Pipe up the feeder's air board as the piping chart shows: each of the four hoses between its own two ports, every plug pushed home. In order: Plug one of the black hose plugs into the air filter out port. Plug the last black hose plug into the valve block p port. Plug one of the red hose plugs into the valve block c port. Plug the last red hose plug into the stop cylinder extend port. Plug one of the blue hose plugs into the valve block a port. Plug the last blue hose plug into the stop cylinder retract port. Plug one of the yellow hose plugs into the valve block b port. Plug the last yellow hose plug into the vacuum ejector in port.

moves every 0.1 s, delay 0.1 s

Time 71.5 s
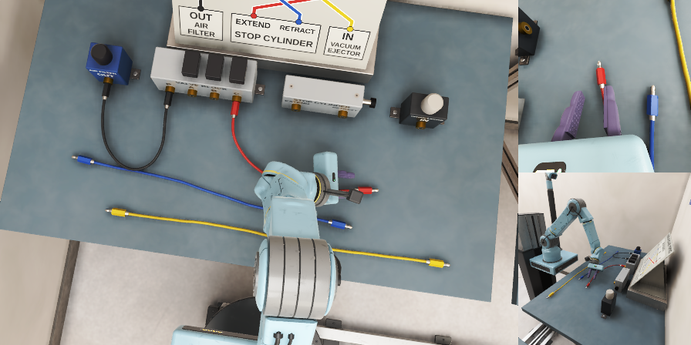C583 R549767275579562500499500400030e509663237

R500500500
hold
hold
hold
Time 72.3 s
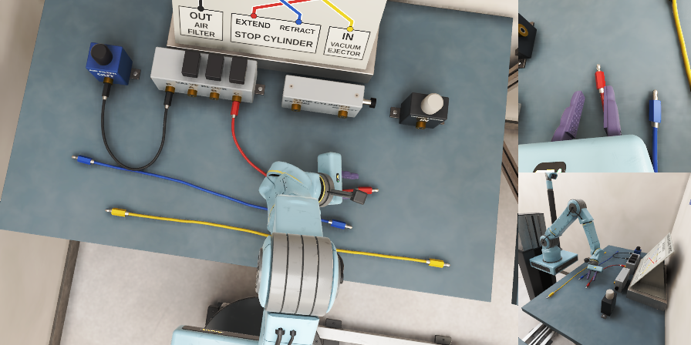C583 R553769275579562499499500400030e511665239

R512511500e498508507
R509510500e495507507
R505507500e495505505
R503505500e496503504
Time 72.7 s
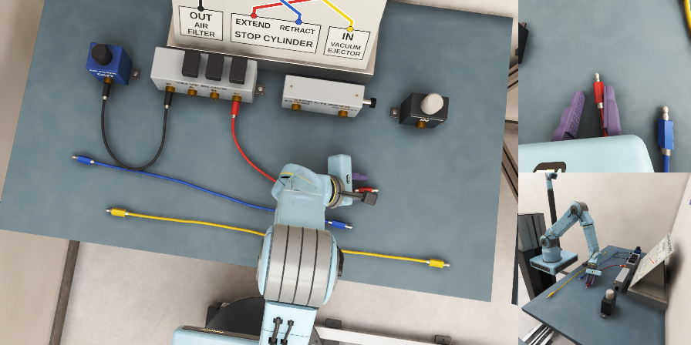C583 R558774275579561500499500400030e509668242

Re497502502
R500501500
hold
hold
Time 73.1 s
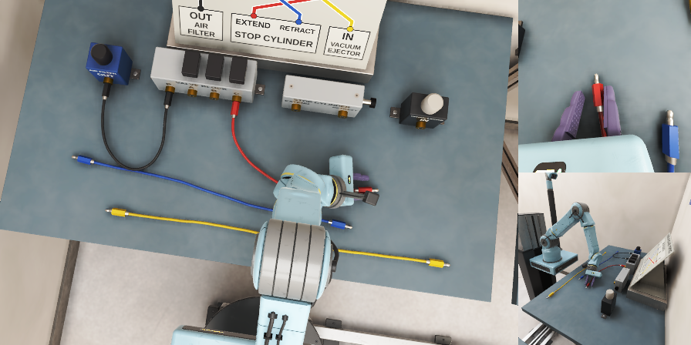C583 R559775275579561500500500400030e509668242

hold
R500500500500500500470
hold
hold
hold
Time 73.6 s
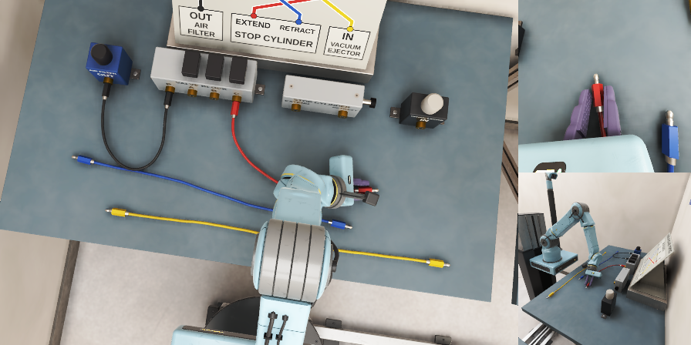C583 R559775275579561500500500400015e509668242

hold
hold
R500495500500498500500
R500487501500495500500
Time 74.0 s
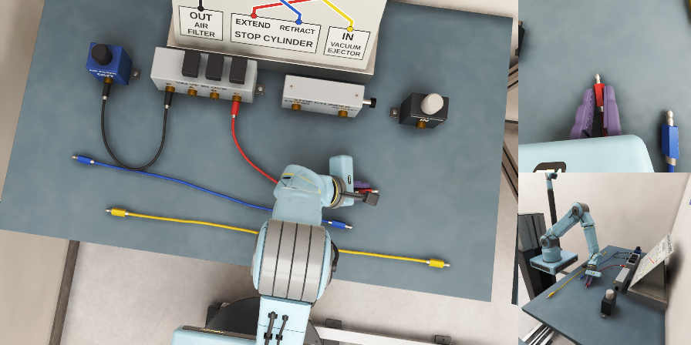C583 R559774275579561501501500400014e509668242

R497480503500492500500
R493477506500487500500
R489477509500483500500
R486481512500482500500
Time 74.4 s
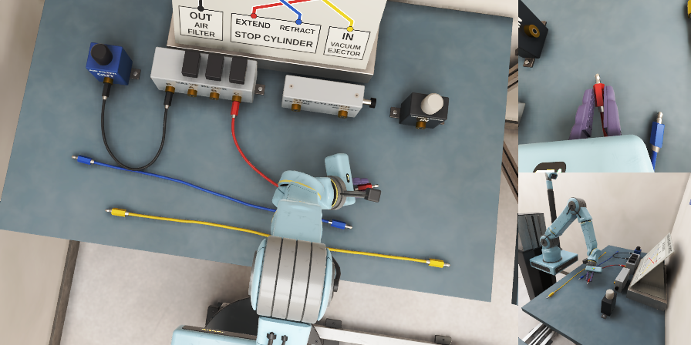C583 R556765277577562515519500402014e508659234

R483487515500482500500
R481491516501481500500
R480494516501481500500
R479496516500481501500
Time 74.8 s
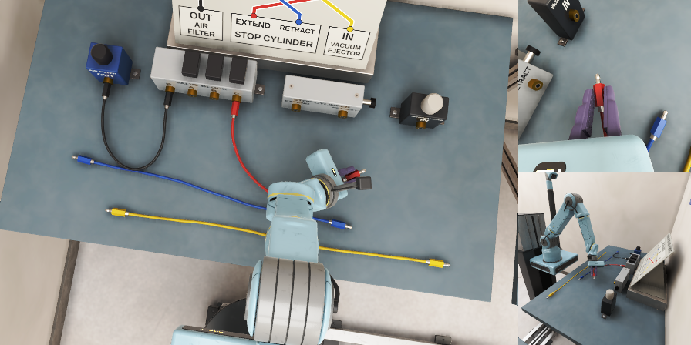C583 R548760284570561536546500411014e507655229

R479497517500481500500
R479498517500481500500e508497496
R478499518500481500500
R478500518500481500500
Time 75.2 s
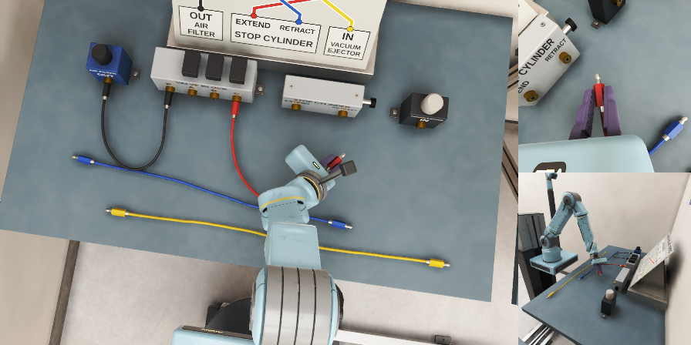C583 R539759292557562554569499427014e509654228

R477502518501481501500e513503501
R478504519501481501500e523505502
R478505519500481500500e530509503
R478507519500481500500e533512504
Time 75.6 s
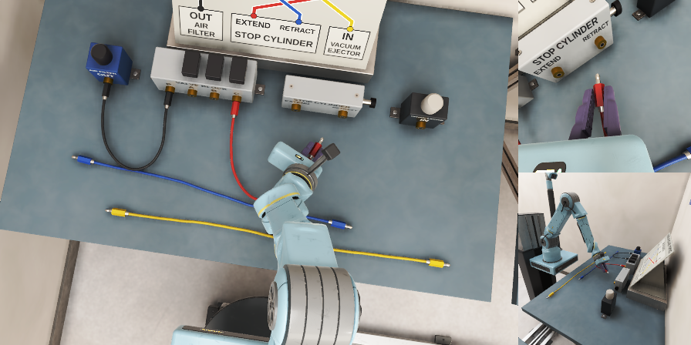C583 R529761300540562568587500450014e517656229

R480508519500481500500e533514506
R482509519500482500500e533517507
R487509518501485501500e530518506
R491509516501488501500e528519506
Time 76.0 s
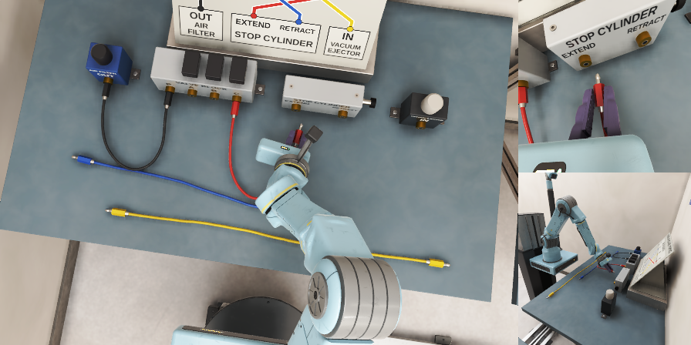C583 R521765308521562576596500474014e530663231

R496508513500491500500e523516505
R499506509500494500500
R500504506500496500500
R500502503
